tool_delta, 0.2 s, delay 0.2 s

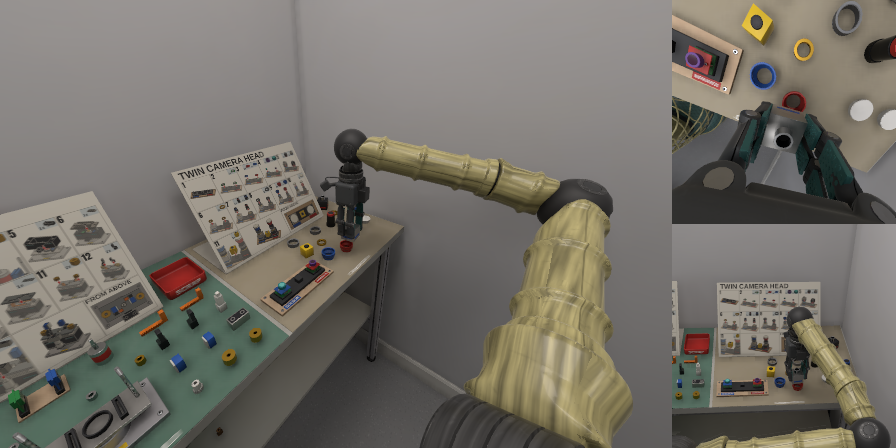R 41 395 643, 1 100 0, 49 -1 87, 42. Base. Head -41 31. Camera 491, 0 51 86, 100 0 0

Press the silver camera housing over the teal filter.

R523403492501500507487 B500500500 E500500
